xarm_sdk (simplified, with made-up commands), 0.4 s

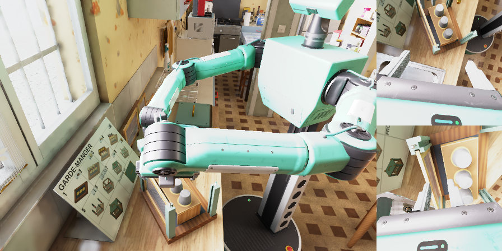R 711 3 222, 1 -1 -100, -100 -6 -1, 32. L 746 235 404, -22 -47 -85, -91 41 0, 110. Base. Camera 896 624 837, -37 -74 -56, -90 43 4
right.set_servo_cartesian([710.9, 3.0, 222.2, -179.6, -0.4, -86.8])
right.set_gripper_position(248)
left.set_servo_cartesian([746.3, 235.0, 403.8, 179.7, -31.3, -113.8])
left.set_gripper_position(847)
base.move(0.0, 0.0, 0.0)

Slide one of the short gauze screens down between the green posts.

right.set_servo_cartesian([662.7, -108.7, 232.0, -180.1, -0.4, -94.0])
left.set_servo_cartesian([746.2, 233.9, 404.1, 179.6, -31.2, -113.8])
base.move(0.0, 0.1, 0.0)
